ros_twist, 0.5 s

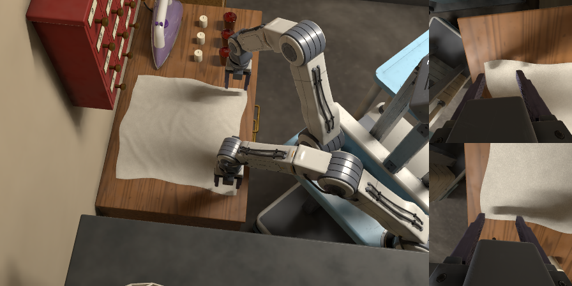R 283 -553 46, 0 0 -100, 71 -71 0, 55. L 540 -290 46, 0 0 -100, 71 -71 0, 55. Camera 926 70 1440, -29 -32 -90, -78 63 2

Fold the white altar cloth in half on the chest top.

right_twist: {linear: {x: -0.007, y: 0.008, z: -0.047}, angular: {x: 0.00, y: 0.00, z: 0.00}}
right_gripper: {position: 0.055}
left_twist: {linear: {x: 0.000, y: 0.000, z: -0.051}, angular: {x: 0.00, y: 0.00, z: 0.00}}
left_gripper: {position: 0.055}
